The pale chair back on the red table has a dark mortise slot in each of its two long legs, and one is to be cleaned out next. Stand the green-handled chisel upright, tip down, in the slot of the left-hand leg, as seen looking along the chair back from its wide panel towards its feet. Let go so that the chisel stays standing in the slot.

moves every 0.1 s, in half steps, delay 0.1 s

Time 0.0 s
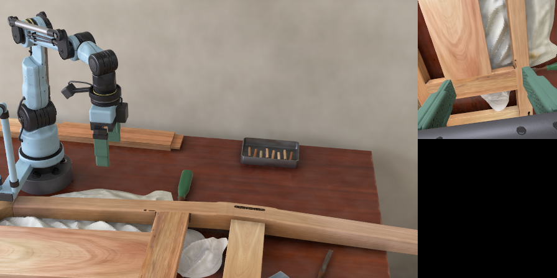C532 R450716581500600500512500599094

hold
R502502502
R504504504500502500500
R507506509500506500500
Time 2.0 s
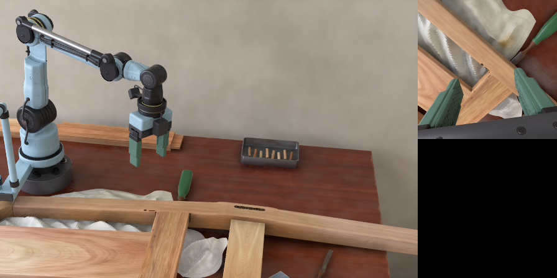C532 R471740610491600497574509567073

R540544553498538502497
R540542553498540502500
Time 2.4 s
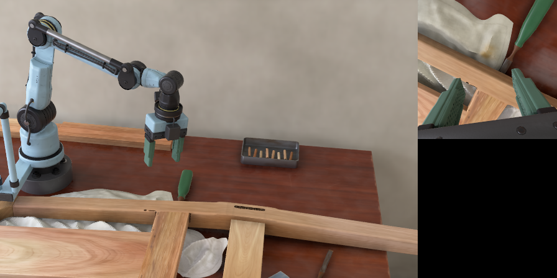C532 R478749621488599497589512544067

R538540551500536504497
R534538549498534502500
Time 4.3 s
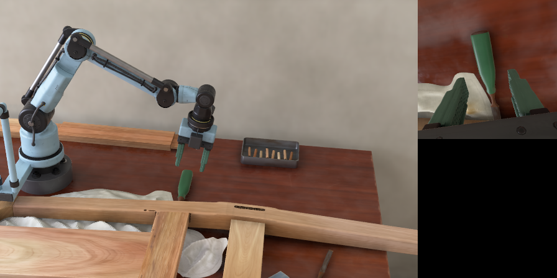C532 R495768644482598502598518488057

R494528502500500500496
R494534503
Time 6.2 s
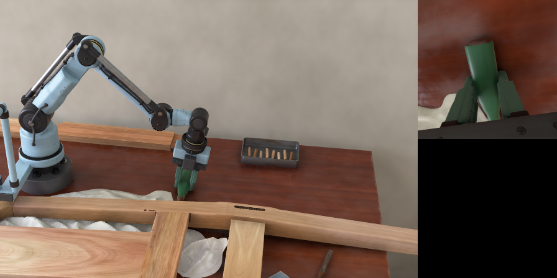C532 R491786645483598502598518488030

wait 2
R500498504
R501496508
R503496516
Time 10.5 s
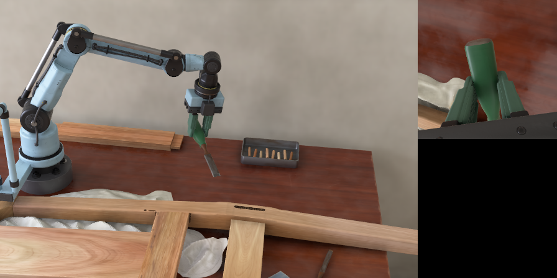C532 R499753662484599501595515529030

R505488490494482500500
R507482489492478501500
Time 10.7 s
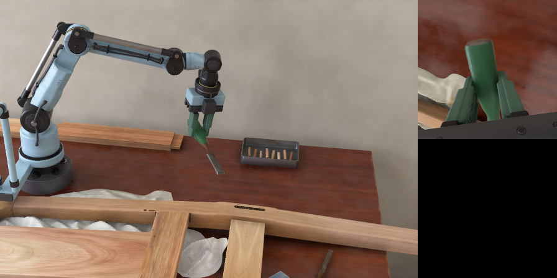C532 R500752661484599498593515533030

R509478485490474501500
R512476481488470501500
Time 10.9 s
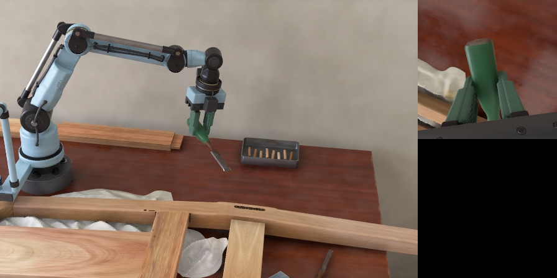C532 R501750660484599494590517541030

R514476479488466503500
R514476479488466505500
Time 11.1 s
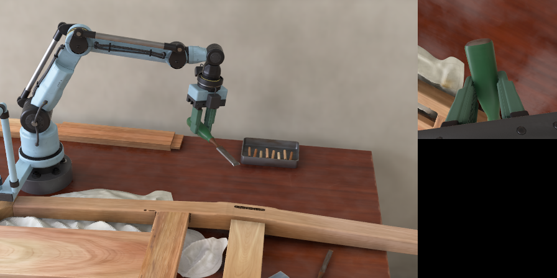C532 R502748658485598488585519549030

R514476479488466505500
R512478477488468505500
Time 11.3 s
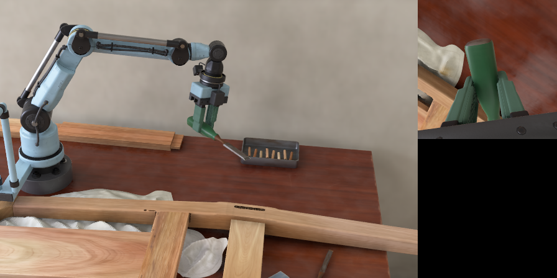C532 R503745656485597482578523558030

R512478477488468505500
R512478477487468507500
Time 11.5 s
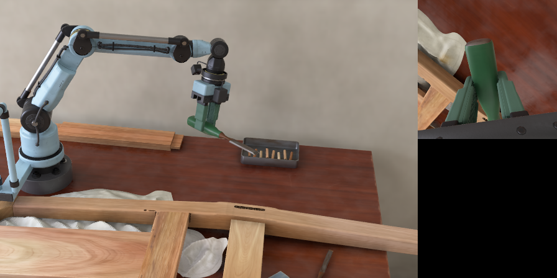C532 R504743654485596477570527566030

R514478477487468507500
R514476475487468509500
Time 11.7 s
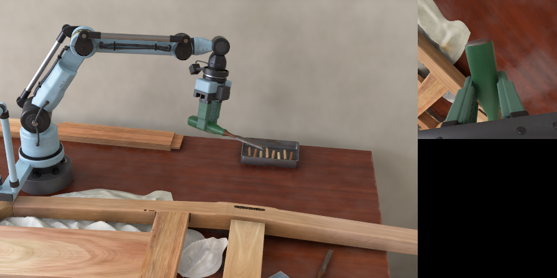C532 R506741652486595471562531572030

R514476475485468509500
R514476475485470511500
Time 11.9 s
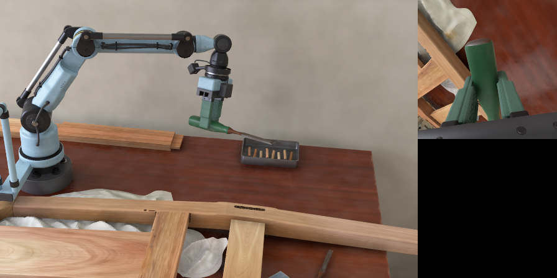C532 R507739649487593465552536577030

R516478473487470511500
R516478471487470513500
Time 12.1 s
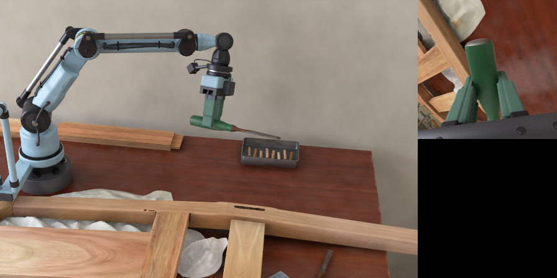C532 R509736646487590459543542580030

R514480473487470513500
R514480473485470513500
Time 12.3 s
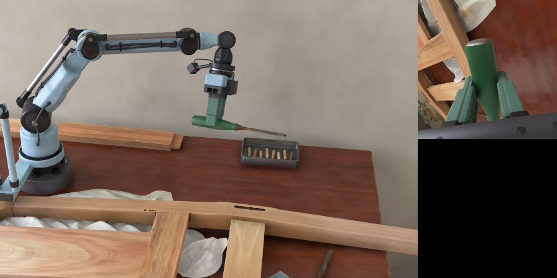C532 R510734644488588454532547582030

R514482473485470513500
R516480473485470515500
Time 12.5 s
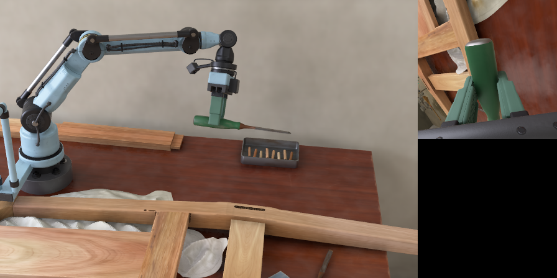C532 R512732641489585448521553582030

R516480473487472517500
R516480473487474517500
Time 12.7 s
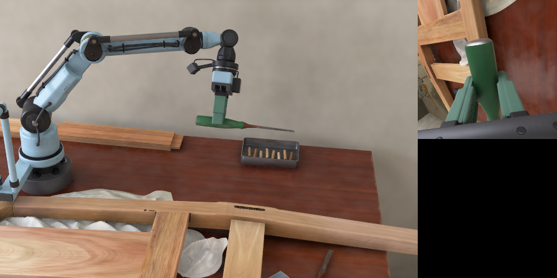C532 R513730638490582443509558581030

R516482471485474517500
R514482471485474517500
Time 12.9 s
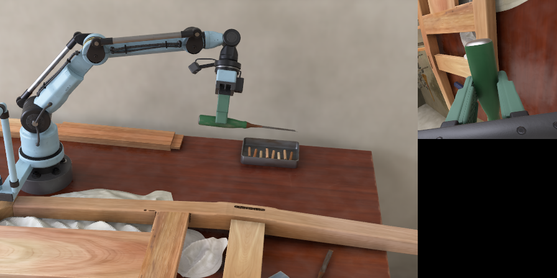C532 R515729635490578439498561579030

R514482471485474517500
R514482471486474519500
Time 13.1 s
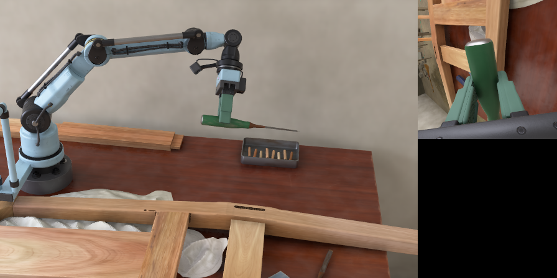C532 R516727632492574434487565575030

R514484471486476519500
R514486471484478521500
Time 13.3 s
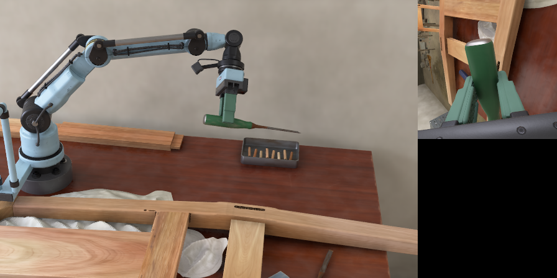C532 R518725630493571430476567570030

R516486471484476521500
R516486473484478521500
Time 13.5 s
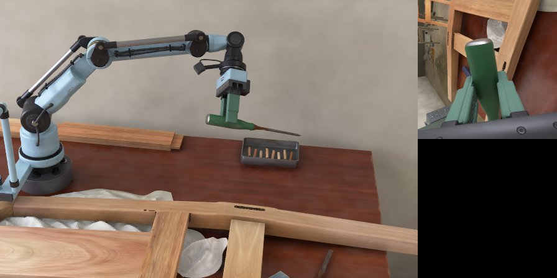C532 R519724627494566425466569564030

R516486473484478521500
R516486473484480523500
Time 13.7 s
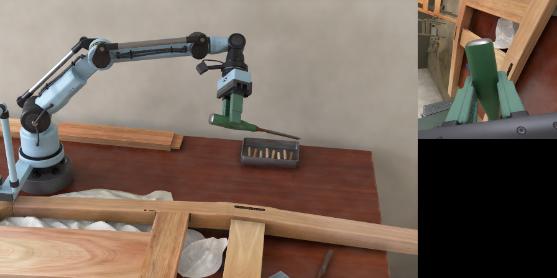C532 R521723624495562422456569557030

R516486473484480523500
R516486473484480523500
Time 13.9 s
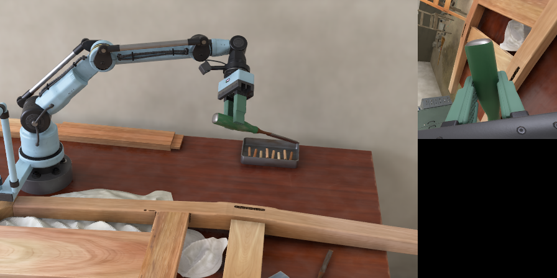C532 R523721621496557418447568550030

R516488473482480523500
R518490473482482523500
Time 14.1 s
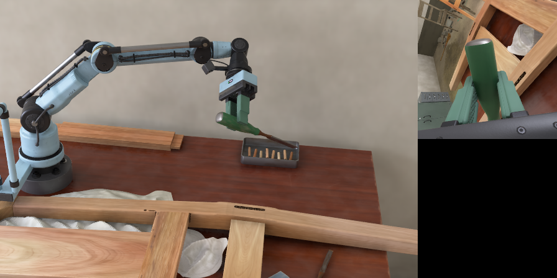C532 R524720618498552415438566542030

R518492475484484525500
R516490475484484525500
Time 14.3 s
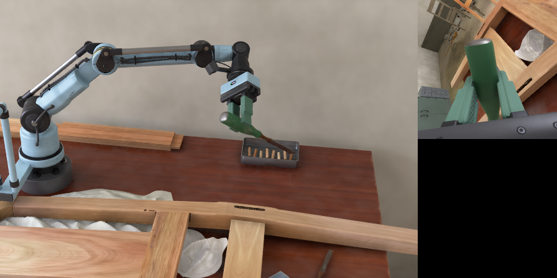C532 R526719616499547411431563534030

R516490475482486525500
R516492475482486525500
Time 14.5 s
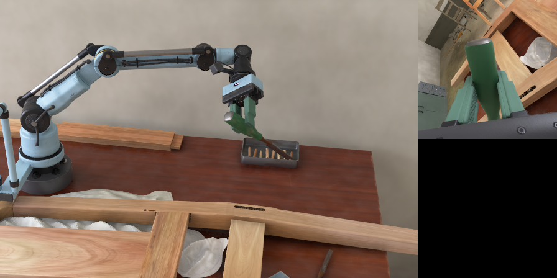C532 R528718613500541409423558527030

R514494475482486527500
R514496477484488527500
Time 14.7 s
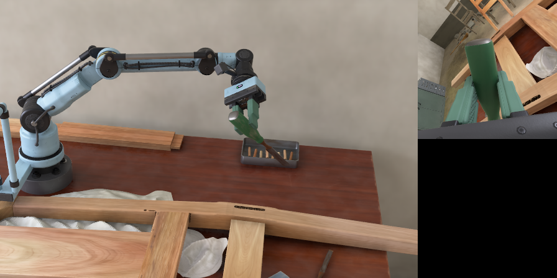C532 R529717611501536407417553520030

R516496477482488527500
R516496477482490527500
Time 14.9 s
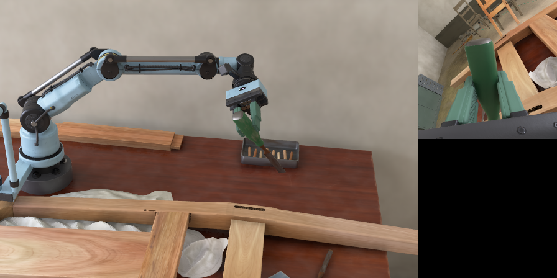C532 R531717608501530405412546513030

R514494477482490527500
R514496479482492527500
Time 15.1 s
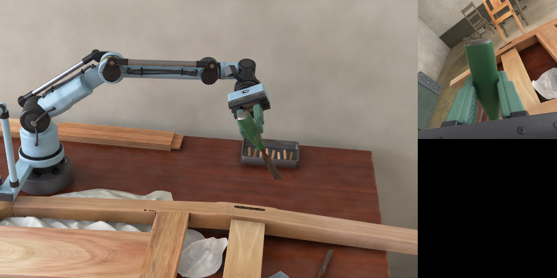C532 R532717606502524403408538507030

R514498481482492527500
R513498483484492525500
